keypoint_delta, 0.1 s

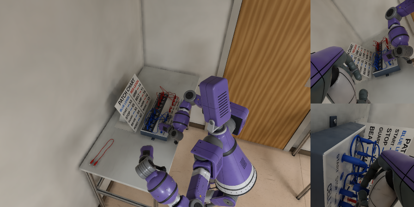R 66 1365 1157, 14 42 90, -99 0 15, 0, tips 17 35 107, 18 56 109, 7 45 63, -10 43 56. L -37 1051 657, -1 96 27, 3 27 -96, 10, tips 18 -29 106, 18 -65 107, 6 -43 75, -10 -40 66. Base. Camera 1466, 0 70 71, 100 1 0

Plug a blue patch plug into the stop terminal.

R497504499496500502504500500t501506497i501493496m500500500r500500500 L500500500500499504500501496t499500500i500500500m500500499r500500500 B500500500
